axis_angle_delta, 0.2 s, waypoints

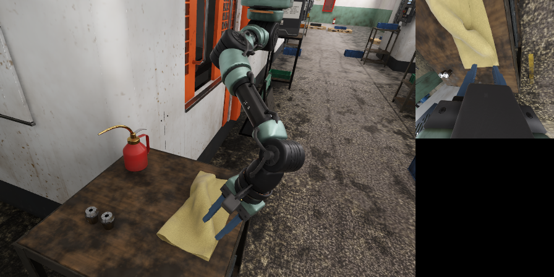R 593 43 959, 5 -44 -90, 42 83 -38, 36. Camera 958 143 1412, -81 -28 -51, -36 93 5

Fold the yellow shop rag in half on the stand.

position: -2.2 -0.1 0.3; rotation: 0.22 -0.36 -0.91 19.5
